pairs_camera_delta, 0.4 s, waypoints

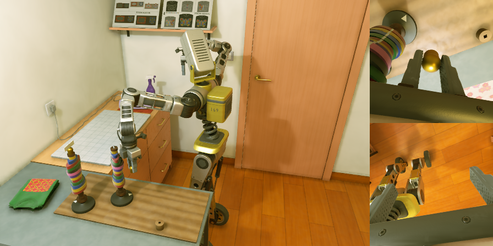R 17 -368 2042, 2 88 47, 41 -44 80, 110. L -240 207 1330, 2 88 47, 62 36 -70, 26. Base. Camera 1894, -2 -88 -47

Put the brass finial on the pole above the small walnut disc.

R: position x=+0 y=+0 z=+0 | L: position x=-62 y=-83 z=-39 rotation rx=-0.6 ry=-19.2 rz=-10.1 grip=-26 | base forward=+0 left=+0 turn_left=+0.0
